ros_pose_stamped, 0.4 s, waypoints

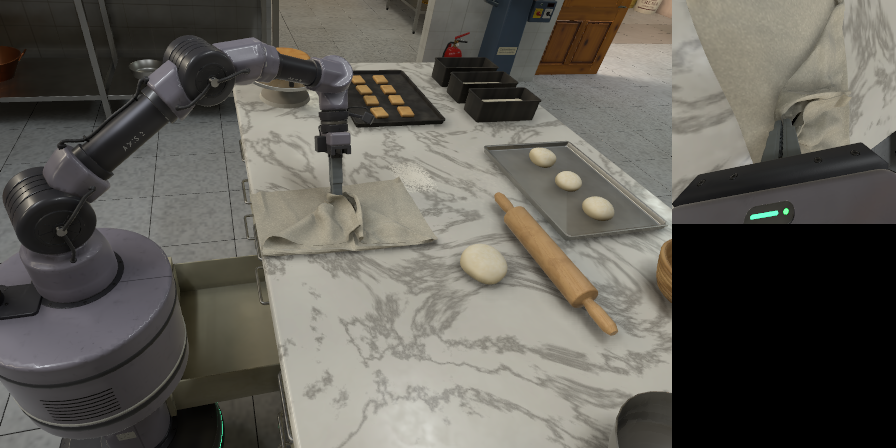R 171 -545 907, -44 -1 -90, -90 0 44, 2. Camera -628 -283 1533, 72 -24 -65, -25 -97 9
pose: {position: {x: 0.1710, y: -0.5452, z: 0.9074}, orientation: {x: 0.688, y: -0.689, z: -0.159, w: 0.163}}
gripper: {position: 0.0023}

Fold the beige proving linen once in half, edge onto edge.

pose: {position: {x: 0.1664, y: -0.5462, z: 0.9174}, orientation: {x: 0.688, y: -0.689, z: -0.158, w: 0.163}}
gripper: {position: 0.0002}
